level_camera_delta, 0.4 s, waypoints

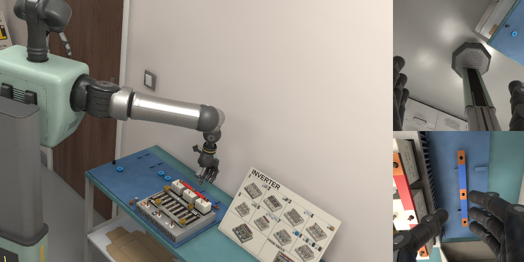R 190 1115 1564, 1 100 0, 70 0 71, 25, tips 0 -22 145, 23 21 147, 0 20 147, -23 20 147. L -523 692 1796, 0 100 0, 94 0 -33, 126, tips 0 76 145, 23 -74 147, 0 -74 147, -23 -74 147. Base. Camera 1239, 7 49 87, 99 -14 0

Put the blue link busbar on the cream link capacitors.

R511550508499500500501t500500500i500500500m500500500r500500500 L499500499 B500500500
